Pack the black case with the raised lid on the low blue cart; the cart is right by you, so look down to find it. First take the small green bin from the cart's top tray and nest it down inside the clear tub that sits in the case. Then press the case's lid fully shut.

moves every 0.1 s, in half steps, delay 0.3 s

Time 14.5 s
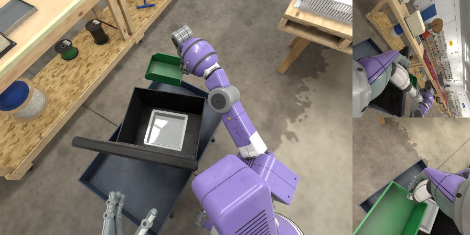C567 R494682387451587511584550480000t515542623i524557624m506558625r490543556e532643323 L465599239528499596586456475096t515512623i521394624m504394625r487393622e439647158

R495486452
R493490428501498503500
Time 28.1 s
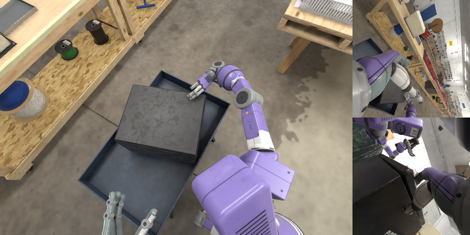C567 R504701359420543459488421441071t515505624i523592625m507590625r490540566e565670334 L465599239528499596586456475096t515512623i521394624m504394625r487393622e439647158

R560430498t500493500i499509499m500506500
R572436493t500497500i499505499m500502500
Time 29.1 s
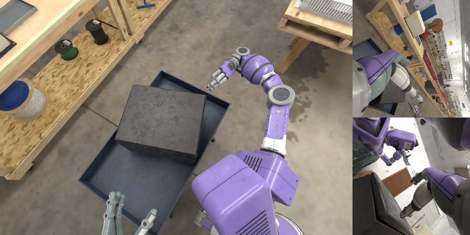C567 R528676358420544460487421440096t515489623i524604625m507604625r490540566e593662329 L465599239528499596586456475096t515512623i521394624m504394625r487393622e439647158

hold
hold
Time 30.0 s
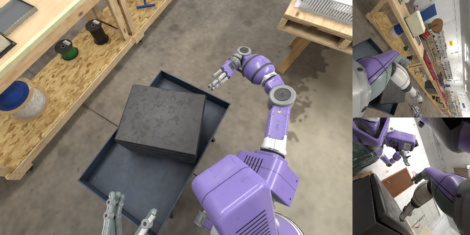C567 R528676358420544459487421440096t515487623i524606624m507606625r490540566e593662329 L465599239528499596586456475096t515512623i521394624m504394625r487393622e439647158

done
